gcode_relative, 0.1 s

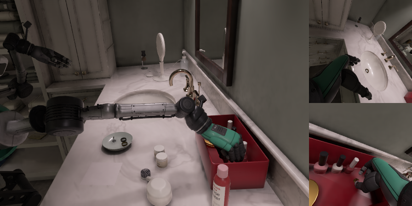R 565 -787 950, 16 -18 -97, 21 -95 21, 13, tips 14 27 125, 15 65 125, 7 44 74, -9 40 66, -22 39 60. L 477 54 1185, 35 -81 -47, -79 -53 31, 96, tips 15 12 123, 21 -106 124, 4 -106 125, -13 -107 122, -28 -104 102. Camera 38 -995 1387, 65 65 -40, 68 -73 -7

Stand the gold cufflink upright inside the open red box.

T1 G91 G1 X-1.1 Y1.4 Z16.2 A-2.3 B-2.1 C0.0 S10.0
T1 M100 (thumb) 0.8 1.3 -0.4
T2 G91 G1 X0.0 Y0.1 Z0.0
